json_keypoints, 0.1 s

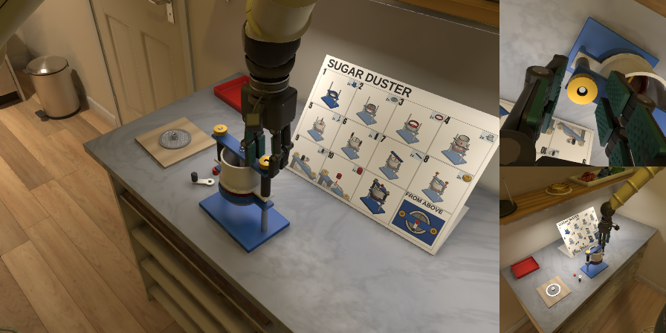R 495 -496 217, 1 0 -100, 31 95 0, 40. Base. Camera -47 -655 680, 72 25 -65, 33 -94 0
{"arm": {"points": [494.4, -496.1, 337.4, 485.8, -524.8, 217.3, 504.3, -467.5, 217.4]}, "base": [0.0, 0.0, 0.000]}

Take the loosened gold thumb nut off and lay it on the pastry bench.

{"arm": {"points": [495.0, -494.4, 338.2, 473.9, -515.6, 218.2, 517.1, -473.5, 218.3]}, "base": [0.0, 0.0, -0.001]}
